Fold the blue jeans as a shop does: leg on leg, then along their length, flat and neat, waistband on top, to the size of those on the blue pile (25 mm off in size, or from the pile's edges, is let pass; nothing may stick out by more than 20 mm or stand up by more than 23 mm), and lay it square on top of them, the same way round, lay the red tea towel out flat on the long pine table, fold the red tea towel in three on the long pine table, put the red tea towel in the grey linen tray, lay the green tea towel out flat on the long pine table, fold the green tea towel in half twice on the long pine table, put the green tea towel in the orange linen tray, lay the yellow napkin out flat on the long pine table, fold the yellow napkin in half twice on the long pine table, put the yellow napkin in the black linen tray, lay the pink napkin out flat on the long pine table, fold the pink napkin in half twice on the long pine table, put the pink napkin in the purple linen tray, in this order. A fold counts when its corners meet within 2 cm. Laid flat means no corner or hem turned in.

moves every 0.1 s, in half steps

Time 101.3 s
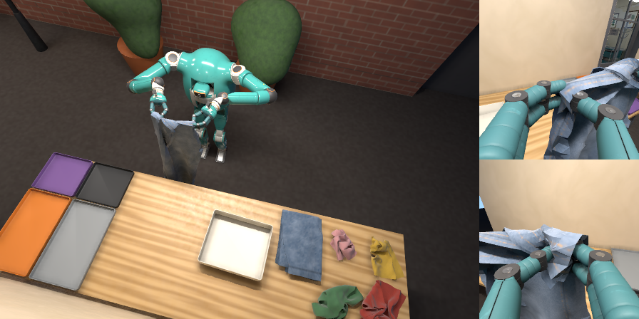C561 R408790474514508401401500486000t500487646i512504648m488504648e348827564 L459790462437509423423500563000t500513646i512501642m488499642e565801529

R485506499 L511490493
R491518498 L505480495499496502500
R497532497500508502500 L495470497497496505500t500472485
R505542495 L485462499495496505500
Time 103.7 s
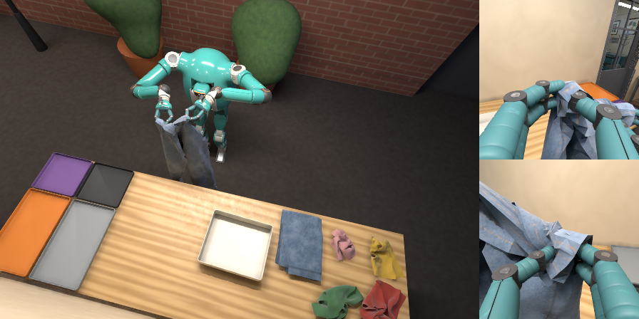C561 R413802473510507401401501490013t500482645i512513647m488512647e351837563 L451778463439504421421500561000t500511645i512499642m488498643e556797525

Rt500463500i500541499m500542499
Rt500466498i500537497m500537497 L500494502499500502500
Ri500528495m500528495 L500496502
Rt500496500i500515497m500508499
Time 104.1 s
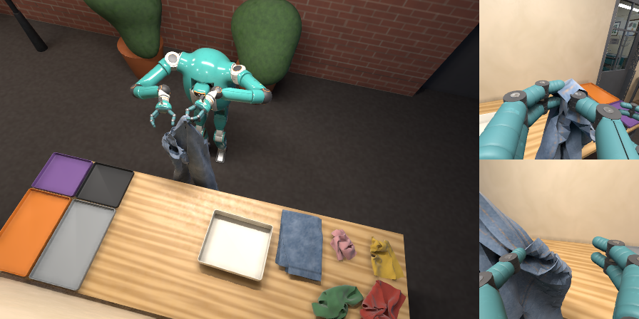C561 R412803473510507401400500490092t500445644i512555645m488554645e351837563 L451778463439504421421500561000t500510645i512499642m488498643e557797525

Rt500504501i500499500m500497501
Rt500506501i500492502m500493502
Ri500491502
hold
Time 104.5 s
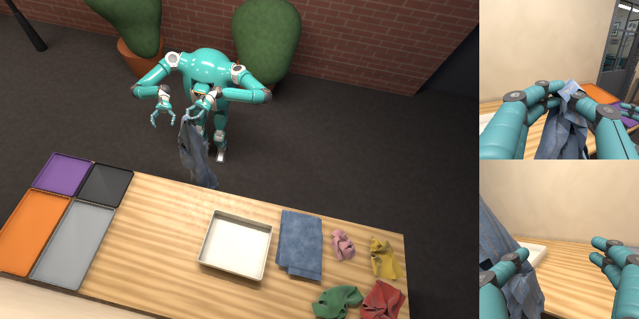C561 R412803473510507401400500490081t500451645i512549646m488549646e351837563 L452777463439503421421500561000t500510645i512499642m488497643e557797525

Rm500499500
hold
hold
hold
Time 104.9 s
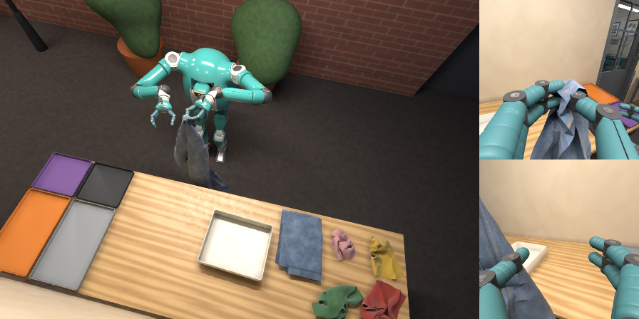C561 R412803473510507401400500490080t500451645i512548646m488548646e351837563 L452777463439503421421500561000t500510645i512499642m488497643e557797525

hold
hold
hold
hold
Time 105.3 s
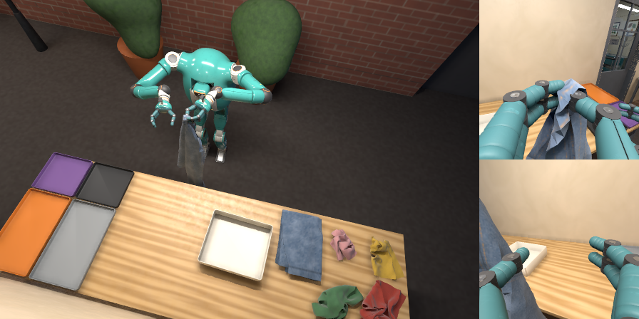C561 R412803473510507401401500490080t500451645i512548646m488548646e351837563 L452777463439503421421500561000t500510645i512499642m488497643e557797525

hold
hold
hold
hold
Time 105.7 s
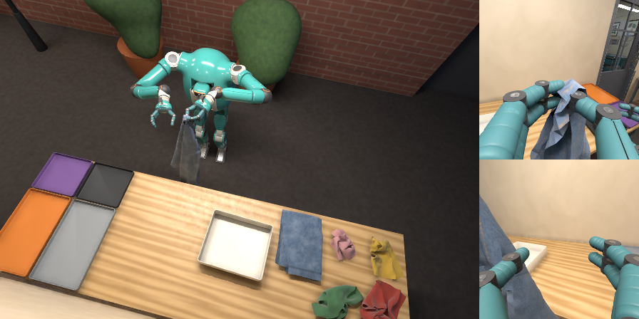C561 R412803473510507401401500490080t500451645i512548646m488548646e351837563 L452777463439503421421500561000t500510645i512499642m488497643e557797525

R494506508 L496484501499500502500
R487514516502498501500 L490468502497500503500
R480514528502494501500 L487446505493500506500
R474508537500490500500 L487430507491500506500
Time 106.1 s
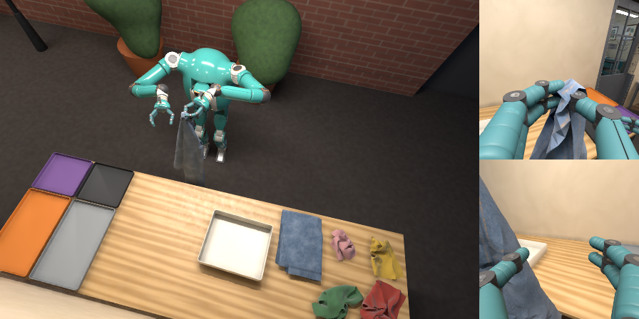C561 R409805477513508401401500487080t500451645i512548646m488548646e347838567 L449769463439499421421500561000t500510645i512499642m488497643e554795524

R471506542498490499500 L487422507491500506500
R471504542498490499500 L487424507492500508500
R473504542498490500500 L489426507492500508500e478472501
R475504541498490500500 L489426507492500508500
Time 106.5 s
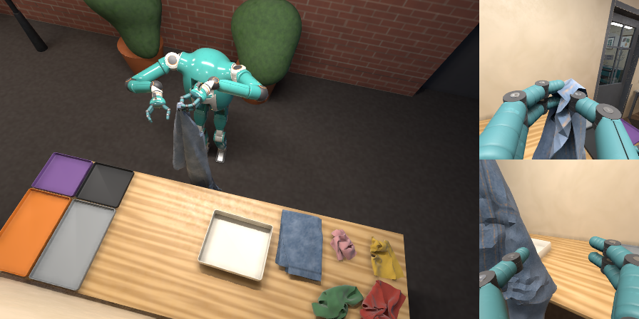C561 R403806486520507402402500480080t500451645i512548646m488548646e338839578 L447753464439492421421500561000t500510645i512499642m488497643e549790524

R473504542498490500500 L487426505492500508500
R471506542498488500500 L484428504491500506500
R470506545500488498500 L485428506491500506500
R474506544500490498500 L486428510492500508500
